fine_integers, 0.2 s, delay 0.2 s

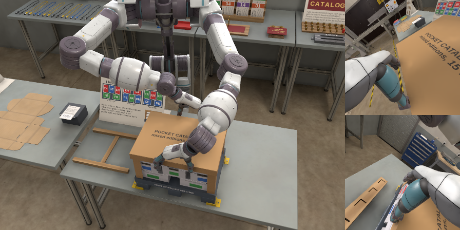R 536 137 975, -2 -1 -100, 13 99 -1, 119, tips 26 -9 152, 30 130 153, 5 131 155. L 848 58 972, -2 1 -100, 18 98 0, 119, tips 19 8 151, 29 -132 153, 6 -130 155. Base. Camera 1681 117 2035, -74 -5 -67, -2 100 -5
53587,13693,97467,-1963,-31137,106,11882,2558,-879,15234,2962,13008,15338,495,13079,15466,84815,5845,97188,-2815,-31068,-48,11887,1888,805,15116,2941,-13219,15251,588,-13026,15451,0,0,0

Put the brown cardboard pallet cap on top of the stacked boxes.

54230,13569,97494,-2219,-31153,89,11668,1912,-831,15177,2959,12934,15400,101,12779,15443,84533,5974,96948,-2792,-31078,44,11849,2555,913,15155,3343,-13809,14956,593,-12980,15442,1,16,1
